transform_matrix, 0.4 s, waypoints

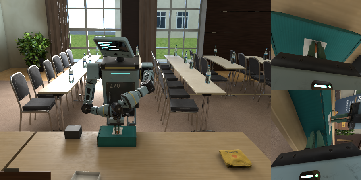R 340 -10 59, 93 0 -38, 38 1 93, 8. L 504 -11 99, -1 0 -100, -1 -100 0, 8. Base. Camera 2158 99 941, -96 2 -29, 2 100 1
right matrix: -0.004 0.375 0.927 0.340 1.000 0.014 -0.002 -0.010 -0.014 0.927 -0.375 0.059; gripper: 0.008
left matrix: 1.000 -0.010 -0.007 0.504 -0.010 -1.000 -0.003 -0.011 -0.007 0.003 -1.000 0.099; gripper: 0.008
base: 0.000 0.000 0.000

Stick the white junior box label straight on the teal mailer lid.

right matrix: -0.004 0.371 0.929 0.341 1.000 0.008 0.001 -0.010 -0.007 0.929 -0.371 0.059; gripper: 0.009
left matrix: 1.000 -0.015 -0.020 0.493 -0.015 -1.000 -0.001 -0.010 -0.020 0.001 -1.000 0.097; gripper: 0.009
